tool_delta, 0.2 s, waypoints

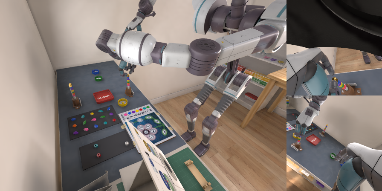R -64 295 1091, 0 100 0, -83 0 -55, 119, tips 21 -13 152, 30 130 154, 6 130 155. L -86 414 778, 0 100 1, -61 1 -79, 7, tips 24 -38 134, 27 -78 135, 9 -54 91. Base. Camera 557, 2 59 81, 100 -3 0

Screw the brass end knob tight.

R500500500 L500500499500500500501t500500500i500500500m500499502 B500500500
